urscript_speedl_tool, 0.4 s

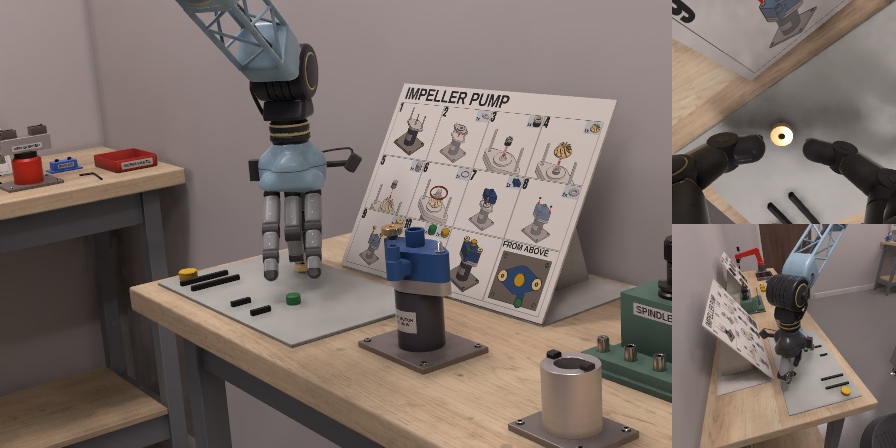R -89 451 1630, 0 100 0, -5 0 -100, 35, tips 0 -30 158, 30 124 157, 0 28 160, -30 125 157. Base. Camera 1334, -2 24 97, 100 8 0

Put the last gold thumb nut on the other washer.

speedl(in_tool([0.001, -0.001, 0.015, 0.00, 0.00, 0.00]), a=5)
rq_move(197)
set_thumb([0.000, 0.000, 0.000])
set_index([0.000, 0.000, 0.000])
set_middle([0.000, 0.000, 0.000])
set_ring([0.000, 0.000, 0.000])
set_base([0.000, 0.000, 0.000])
